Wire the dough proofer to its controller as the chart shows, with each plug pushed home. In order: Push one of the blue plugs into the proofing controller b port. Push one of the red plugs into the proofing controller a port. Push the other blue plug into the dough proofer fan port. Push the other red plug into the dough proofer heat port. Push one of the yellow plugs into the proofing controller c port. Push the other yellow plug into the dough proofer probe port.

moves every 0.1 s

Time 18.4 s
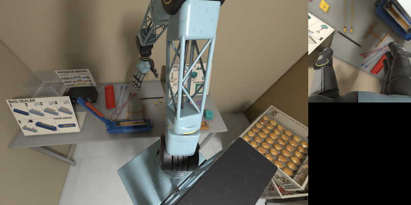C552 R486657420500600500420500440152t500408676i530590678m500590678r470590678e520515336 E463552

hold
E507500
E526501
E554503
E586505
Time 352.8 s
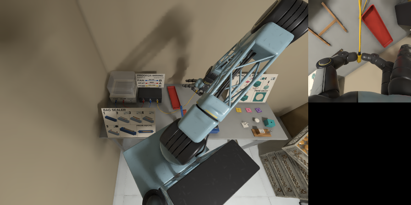C557 R590720417486597518423478560008t500483658i530618663m500514660r470624657e598550353 E468557

R464496498502495502500
R463495498502495502500
R462494496502494503500
R462494495502495503500
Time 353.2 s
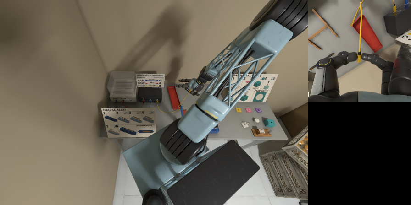C557 R575718416482596520419474553008t500483658i530618663m500514660r470624657e595548353 E468557

R461495495502495503500
R460495496502495503500
R460495495501495503500
R462496495502495503500
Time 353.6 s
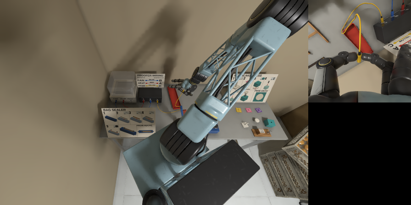C557 R559716414477595520417470547008t500483658i530618663m500514660r470624657e592546354 E468557

R462497496502494503500
R462498496502494502500
R461498496502495502500
R461498496502495503500
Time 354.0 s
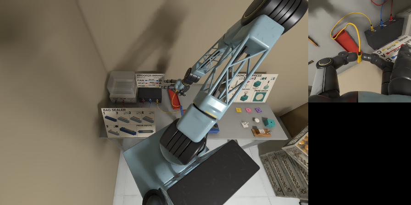C557 R544716412473594521415466540008t500483658i530618663m500514660r470624657e588545357 E468557

R463499497502495503500
R463500497502495503500
R462502498502495503500
R460503498502495503500
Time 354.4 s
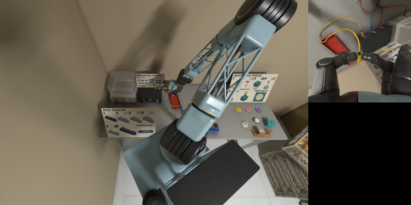C557 R529716411468592522413462533008t500483658i530618663m500514660r470624657e585547361 E468557

R460504499502494502500
R461504499502494502500
R461505499502495503500
R462505498502495503500
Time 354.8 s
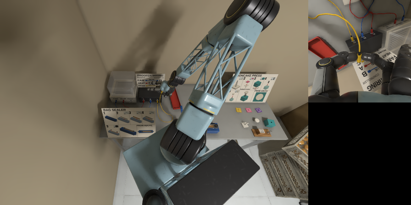C557 R513718411463591522413459526008t500483658i530618663m500514660r470624657e579550368 E468557

R463506497502495503500
R462507498502495502500
R461508498502495502500e485514519
R462509498502495502500
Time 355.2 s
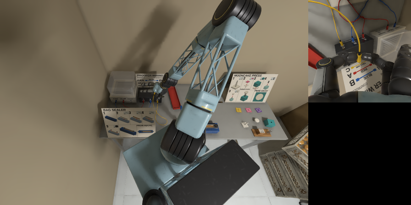C557 R497721410460589521412456518008t500483658i530618663m500514660r470624657e572554375 E468557

R464510498502495503500
R464508499503495503500
R463508498502495503500
R463509497502495502500
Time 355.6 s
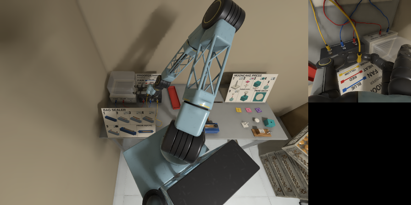C557 R483724409455587520413452511008t500483658i530618663m500514660r470624657e566560383 E468557

R464512496502496502500
R465515496502496502500
R465518495501496502500
R466520495502496502500
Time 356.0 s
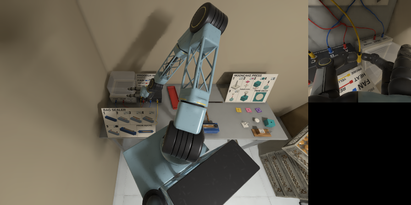C557 R468731407452585519414450505008t500483658i530618663m500514660r470624657e556568390 E468557

R466521494502497502500
R466522495502497502500
R467522498501496502500e476528517
R471524499501496501500e479529516
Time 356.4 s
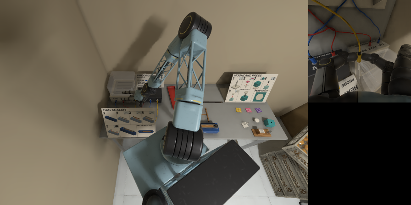C557 R455740406448584518415448499008t500483658i530618663m500514660r470624657e546579398 E468557

R474525500501497501500
R477527501501498501500
R478529503
R480532506501499501500
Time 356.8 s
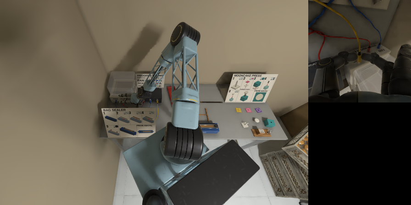C557 R445751407447583518415447496008t500483658i530618663m500514660r470624657e539591403 E468557

R482534507e486537510
R488530508
R491524507
R494516507
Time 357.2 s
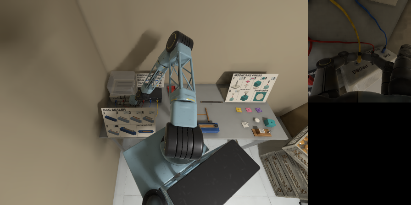C557 R440762410447583518416446496008t500483658i530618663m500514660r470624657e534603406 E468557

R496512505
R499506504
hold
R500500500
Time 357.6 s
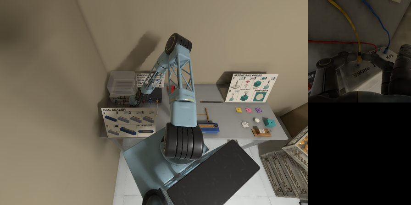C557 R440764411447583518416446496008t500483658i530618663m500514660r470624657e533606407 E468557

Re501501500
hold
hold
hold
R500500502
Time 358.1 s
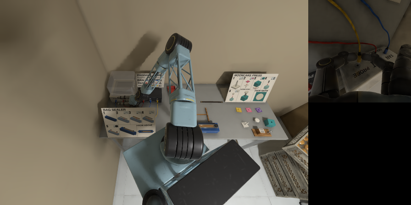C557 R439764411447583518416446496008t500483658i530618663m500514660r470624657e533606407 E468557

R500501504
R500502505
R500502504
R500502504
